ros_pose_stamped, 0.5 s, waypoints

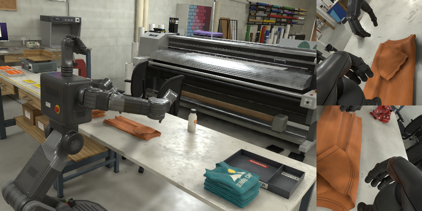R 517 -249 112, 1 3 -100, 34 94 4, 39, tips 15 20 124, 21 74 126, 4 74 125, -12 74 122, -28 77 109. L 415 -31 130, 11 -12 -99, -60 78 -16, 40, tips 15 -19 124, 21 -74 125, 4 -74 125, -12 -75 122, -27 -76 109. Base. Camera -809 -1375 778, 72 62 -31, 66 -75 6
right_pose: {position: {x: 0.5167, y: -0.2489, z: 0.1120}, orientation: {x: 0.175, y: 0.984, z: 0.018, w: 0.004}}
right_gripper: {position: 0.0393}
right_thumb: {thumb_x: 0.0148, thumb_y: 0.0198, thumb_z: 0.1242}
right_index: {index_x: 0.0210, index_y: 0.0739, index_z: 0.1257}
right_middle: {middle_x: 0.0040, middle_y: 0.0743, middle_z: 0.1254}
right_ring: {ring_x: -0.0124, ring_y: 0.0742, ring_z: 0.1219}
right_little: {little_x: -0.0278, little_y: 0.0767, little_z: 0.1092}
left_pose: {position: {x: 0.4146, y: -0.0311, z: 0.1302}, orientation: {x: -0.322, y: 0.943, z: -0.076, w: 0.034}}
left_gripper: {position: 0.0396}
left_thumb: {thumb_x: 0.0150, thumb_y: -0.0192, thumb_z: 0.1242}
left_index: {index_x: 0.0207, index_y: -0.0739, index_z: 0.1252}
left_middle: {middle_x: 0.0039, middle_y: -0.0737, middle_z: 0.1249}
left_ring: {ring_x: -0.0124, ring_y: -0.0746, ring_z: 0.1217}
left_little: {little_x: -0.0275, little_y: -0.0765, little_z: 0.1088}
base: {forward: 0.0000, left: 0.0000, turn_left: 0.000}

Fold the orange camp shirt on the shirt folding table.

right_pose: {position: {x: 0.5287, y: -0.2309, z: 0.0709}, orientation: {x: 0.032, y: 0.999, z: -0.003, w: -0.001}}
right_gripper: {position: 0.0396}
right_thumb: {thumb_x: 0.0150, thumb_y: 0.0200, thumb_z: 0.1242}
right_index: {index_x: 0.0209, index_y: 0.0745, index_z: 0.1256}
right_middle: {middle_x: 0.0041, middle_y: 0.0737, middle_z: 0.1253}
right_ring: {ring_x: -0.0124, ring_y: 0.0743, ring_z: 0.1218}
right_little: {little_x: -0.0277, little_y: 0.0769, little_z: 0.1092}
left_pose: {position: {x: 0.4076, y: -0.2271, z: 0.0683}, orientation: {x: -0.041, y: 0.999, z: 0.002, w: 0.001}}
left_gripper: {position: 0.0398}
left_thumb: {thumb_x: 0.0151, thumb_y: -0.0191, thumb_z: 0.1242}
left_index: {index_x: 0.0207, index_y: -0.0745, index_z: 0.1252}
left_middle: {middle_x: 0.0040, middle_y: -0.0737, middle_z: 0.1248}
left_ring: {ring_x: -0.0123, ring_y: -0.0751, ring_z: 0.1217}
left_little: {little_x: -0.0275, little_y: -0.0767, little_z: 0.1088}
